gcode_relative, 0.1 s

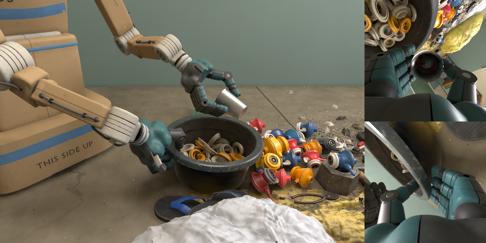R 590 204 151, -8 74 -67, -50 -61 -61, 30, tips 0 -30 179, 43 26 183, 14 26 183, -14 26 183, -43 26 183. L 657 402 283, 75 26 -60, 16 81 56, 59, tips 0 49 180, 43 -35 184, 14 -35 184, -14 -35 184, -43 -35 184. Camera 1077 -293 624, -58 66 -47, 74 67 2

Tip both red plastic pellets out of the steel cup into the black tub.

T1 G91 G1 X0.0 Y0.0 Z0.0 A0.0 B0.0 C0.0 S15.6
T2 G91 G1 X6.4 Y-0.1 Z0.9 A-1.9 B-3.0 C1.6 S44.0
